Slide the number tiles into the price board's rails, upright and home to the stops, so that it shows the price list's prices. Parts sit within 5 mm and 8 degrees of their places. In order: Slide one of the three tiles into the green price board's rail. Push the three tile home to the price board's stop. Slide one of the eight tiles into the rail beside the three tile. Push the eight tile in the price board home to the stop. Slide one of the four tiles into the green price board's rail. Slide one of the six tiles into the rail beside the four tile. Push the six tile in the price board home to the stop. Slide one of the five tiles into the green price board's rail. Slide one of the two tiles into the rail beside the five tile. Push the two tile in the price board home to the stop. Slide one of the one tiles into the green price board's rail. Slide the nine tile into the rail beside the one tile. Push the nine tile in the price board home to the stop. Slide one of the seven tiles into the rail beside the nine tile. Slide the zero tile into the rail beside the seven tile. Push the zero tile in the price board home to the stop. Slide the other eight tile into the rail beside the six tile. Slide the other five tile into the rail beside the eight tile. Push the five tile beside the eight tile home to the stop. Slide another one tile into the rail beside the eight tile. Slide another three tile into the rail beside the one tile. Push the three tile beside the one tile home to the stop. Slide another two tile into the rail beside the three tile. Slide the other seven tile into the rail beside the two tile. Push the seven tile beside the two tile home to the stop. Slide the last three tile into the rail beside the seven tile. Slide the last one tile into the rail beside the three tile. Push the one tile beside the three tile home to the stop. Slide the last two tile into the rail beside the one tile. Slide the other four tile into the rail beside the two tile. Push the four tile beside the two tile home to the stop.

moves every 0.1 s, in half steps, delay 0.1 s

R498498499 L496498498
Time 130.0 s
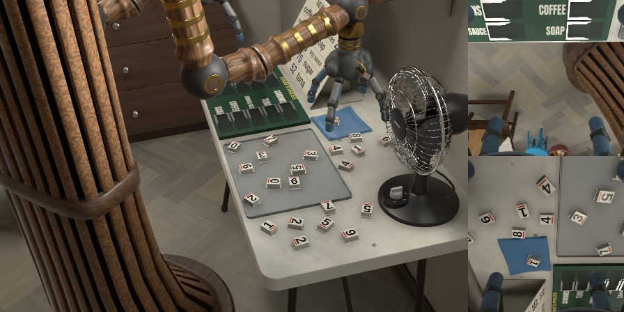C536 R559712583500600500416500555195t500390679i609500679m500609679r391500679e468656535 L464689674500600500584500445196t500610679i610500679m500390679r390500679e382651618

L494498499
L492500499
L486500496
L478500495
L470502493
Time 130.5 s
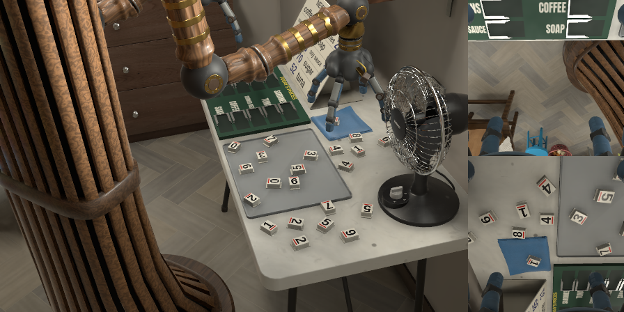C536 R559713583500600500416500555195t500390679i609500679m500609679r391500679e468656535 L462690673500600500584500445196t500610679i610500679m500390679r390500679e380652616

L462506492
L457508490
L450512489
L446514489
L439516489
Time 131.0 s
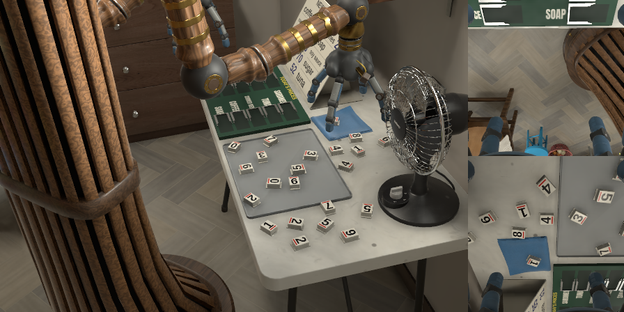C536 R559712583500600500416500555195t500390679i609500679m500609679r391500679e468656535 L452692671500600500584500445196t500610679i610500679m500390679r390500679e374654611

L434520486
L430524486
L428528484
L426532480
L419536480
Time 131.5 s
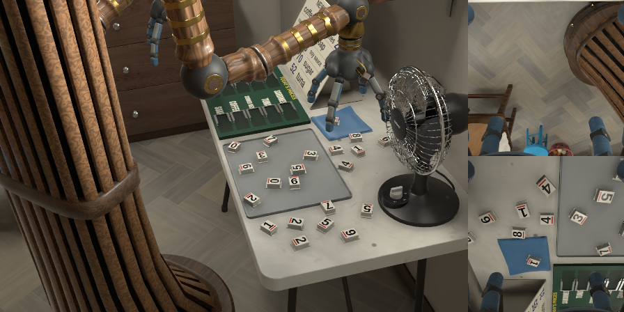C536 R559712583500600500416500555195t500390679i609500679m500609679r391500679e468656535 L431700666500600500584500445196t500610679i610500679m500390679r390500679e358657596

L416540482
L413542479
L410544476
L411548474
L413552475
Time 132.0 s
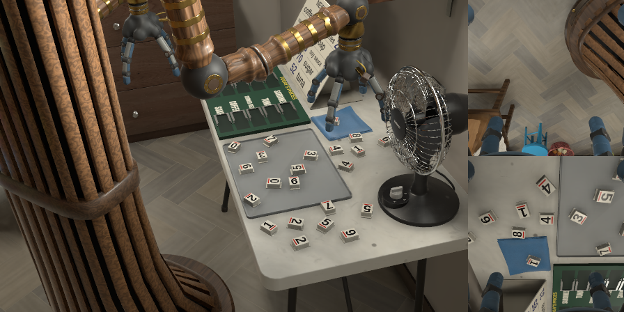C536 R559712583500600500416500555195t500390679i609500679m500609679r391500679e468656535 L408712660500600500584500445196t500610679i610500679m500390679r390500679e344655579

L412556476
L411558478
L409560479
L411564478
L414566477
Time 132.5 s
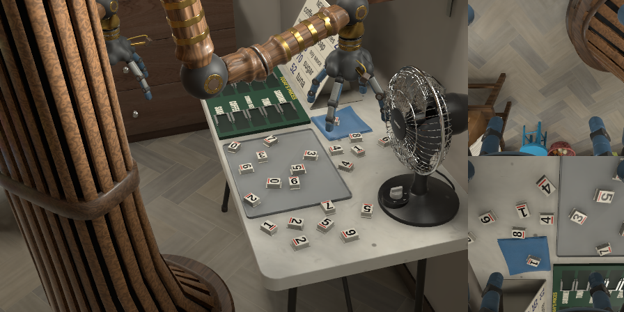C536 R559712583500600500416500555195t500390679i609500679m500609679r391500679e468656535 L383729654500600499584500445196t500610679i610500679m500390679r390500679e333651564

L416566478
L417566481
L420566482e477486479
L425566482
L427568481
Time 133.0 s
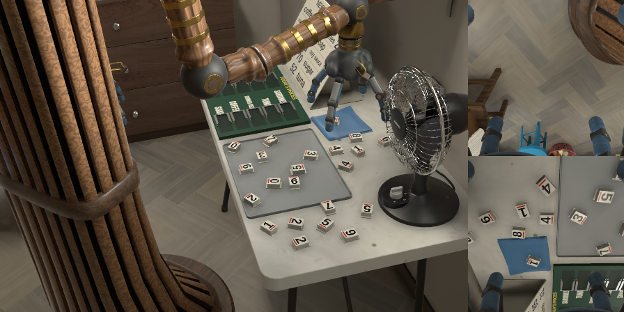C536 R559712583500600500416500555195t500390679i609500679m500609679r391500679e468656535 L361748649500600499584500445196t500610679i610500679m500390679r390500679e327647556

L431566483
L436562482
R498498499 L438556486
L444550488
L452544490
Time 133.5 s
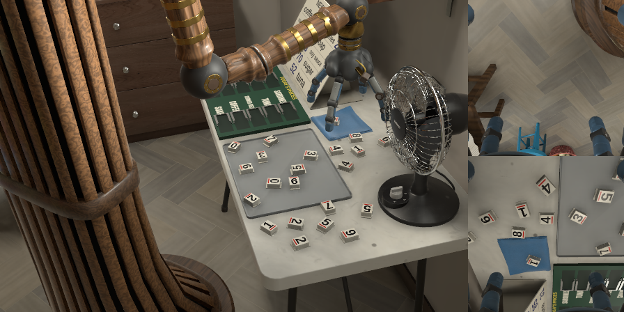C536 R559712583500600500416500555195t500390679i609500679m500609679r391500679e468656535 L344765645500600499584500445196t500610679i610500679m500390679r390500679e326646555

L458540490e490500507
L466534492
L470526493
L478518495
L486512496
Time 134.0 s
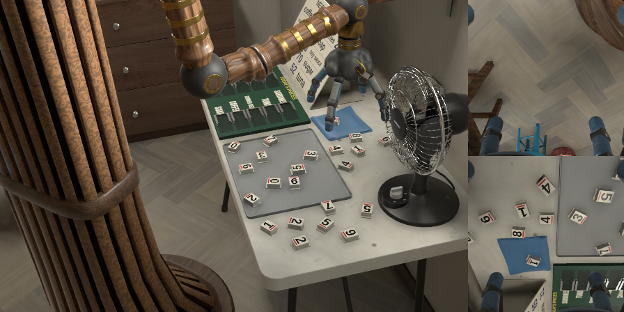C536 R559712583500600500416500555195t500390679i609500679m500609679r391500679e468656535 L335774643500600500584500445196t500610679i610500679m500390679r390500679e325646557

L492506499
hold
hold
hold
B502503497
B506510490
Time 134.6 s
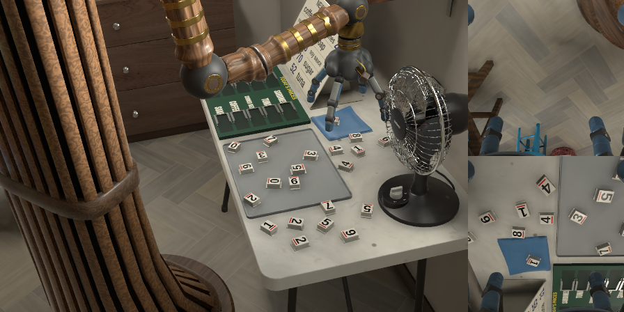C536 R559712583500600500416500555195t500390679i609500679m500609679r391500679e468656535 L334774643500600500584500445196t500610679i610500679m500390679r390500679e324646558

B512519480
B518527469
B523535460
Rt500497499 B527543454
B531548448
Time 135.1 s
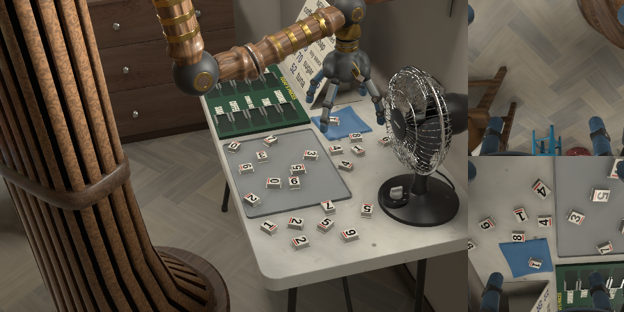C536 R557712581500600500422500562195t500391679i609500679m500609679r391500679e462656541 L338774661500600500578500438196t500610679i610500679m500390679r390500679e321646577

B535551443
B537553440
Rt500501500 B537554440
B535552441
B534550444
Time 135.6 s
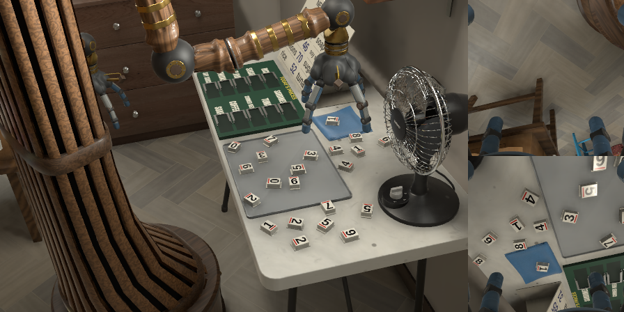C536 R548712577500600500439500579195t500390679i609500679m500609679r391500679e446656563 L355774707500600500561500421196t500610679i610500679m500390679r390500679e319646634

B531546449
B527540455
B522533462
B516526471
B510517481
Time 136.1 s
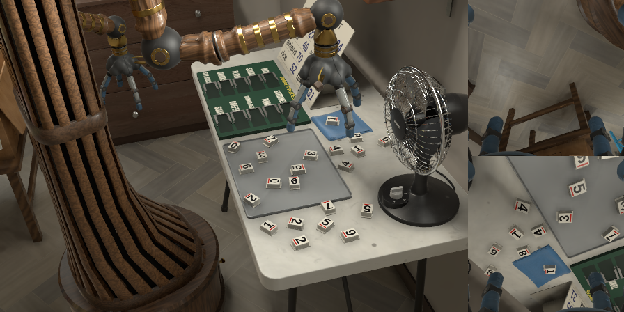C536 R542712575500600500454500589195t500391679i609500679m500609679r391500679e439656577 L375775737500600500546500411196t500610679i610500679m500390679r390500679e325646668

B505508492
L498496495
hold
hold
hold
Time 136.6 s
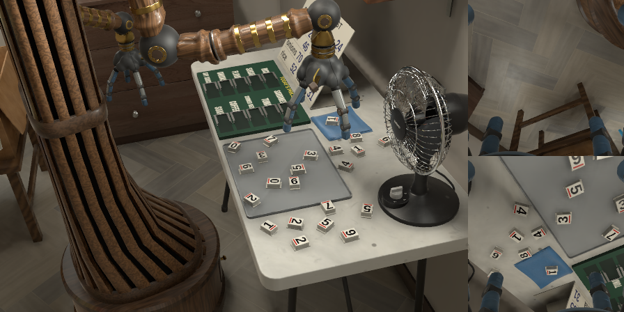C536 R541712574500600500456500590195t500391679i609500679m500609679r391500679e438656579 L377774740500600500544500410196t500610679i610500679m500390679r390500679e326646671

hold
hold
hold
hold
hold
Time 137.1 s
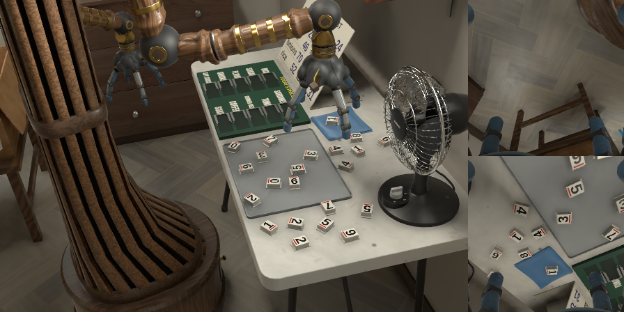C536 R541712575500600500456500590195t500391679i609500679m500609679r391500679e439656579 L378774741500600500544500410196t500610679i610500679m500390679r390500679e326646671

R498502499 L498502499
R498510499e502510501 L500510500e500512500
R498522499e502526501 L500524500e500526500
R498534499e500538500 L500536500e500538500
R500546500e500542500 L498546499e504542502
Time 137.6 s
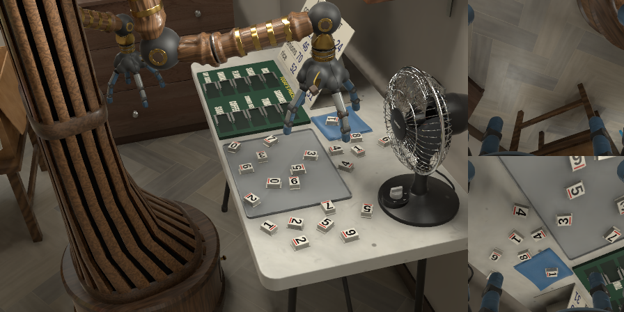C536 R541715575500600500456500590195t500391679i609500679m500609679r391500679e439659579 L378777740500600500544500410196t500610679i610500679m500390679r390500679e326649671

R498552499e500542500 L498552499e505544502
R498546499e500542500 L500546500e504542502
R497538501e500540500 L500540500e500540500
R497536501e500540500 L498538499e500540500
R498536499e500540500 L498538499e500540500
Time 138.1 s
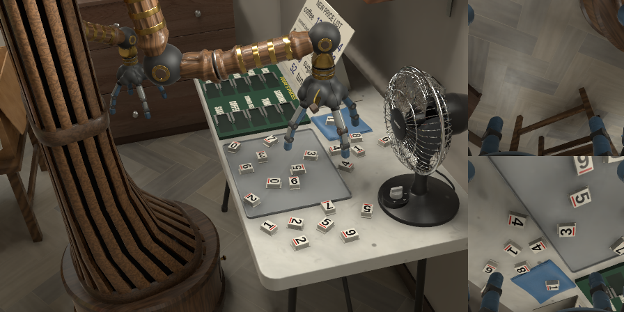C536 R541729575500600500456500590195t500391679i609500679m500609679r391500679e438672579 L378791740500600500544500410196t500610679i610500679m500390679r390500679e327663671

R498540499e500540500 L498540499e500540500
R500540500e500540500 L498540499e500540500
R498538499e500540500 L500538500e500540500
R498536499e500540500 L500536500e500540500
R498532499e502540501 L498534499e498538499
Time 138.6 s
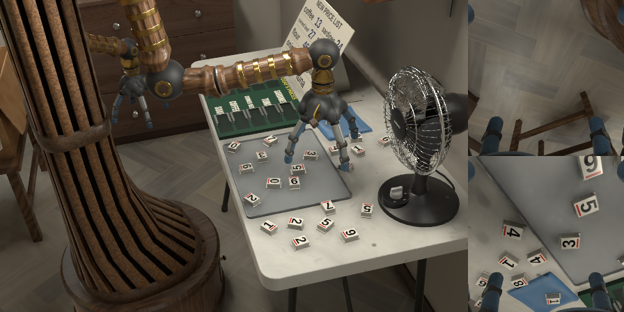C536 R541740575500600500456500590195t500391679i609500679m500609679r391500679e438684579 L378802740500600500544500410196t500610679i610500679m500390679r390500679e327674671

R498524499e503538499 L498526499e493536497
hold
hold
R500500500
hold
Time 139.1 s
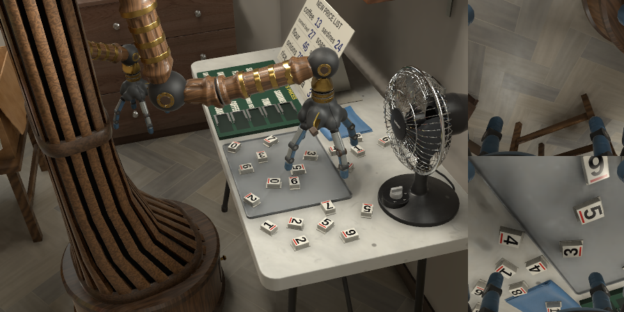C536 R541744575500600500456500590195t500391679i609500679m500609679r391500679e439688579 L378806740500600500544500410196t500610679i610500679m500390679r390500679e326679671

R498500499
hold
Rt500513506i493501503m500493503r507500503
Rt500552513i478502508m500478508r522501508
Rt500589506i440504512m499440512r560503512
Rt500612481i432504508m499432508r568503508
